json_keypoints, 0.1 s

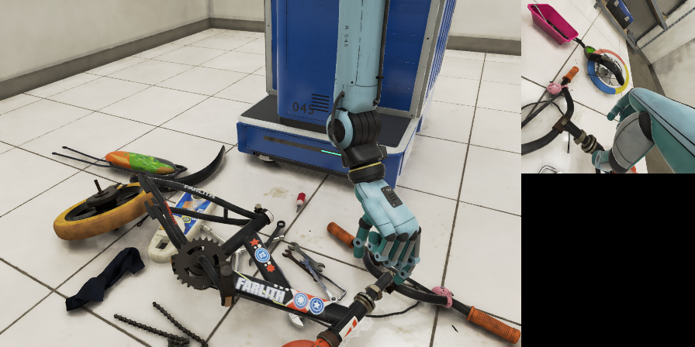R 780 324 167, 22 -10 -97, 33 95 -2, 43, tips 18 14 148, 18 98 149, 7 52 88, -12 48 79, -25 46 71. Camera 1316 386 695, -73 -42 -54, -49 87 -3
{"arm": {"points": [753.4, 336.5, 283.6, 769.8, 294.5, 168.0, 790.3, 354.1, 166.5], "thumb": [17.8, 13.8, 148.1], "index": [17.9, 97.5, 149.2], "middle": [7.2, 51.8, 88.2], "ring": [-11.6, 47.9, 78.5], "little": [-25.0, 46.3, 70.9]}}

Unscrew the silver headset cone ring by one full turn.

{"arm": {"points": [754.7, 349.0, 281.2, 770.4, 299.9, 168.3, 790.5, 359.8, 162.9], "thumb": [17.9, 13.7, 148.0], "index": [17.8, 97.9, 149.4], "middle": [7.2, 51.6, 88.2], "ring": [-11.7, 47.7, 78.4], "little": [-24.6, 46.4, 71.0]}}
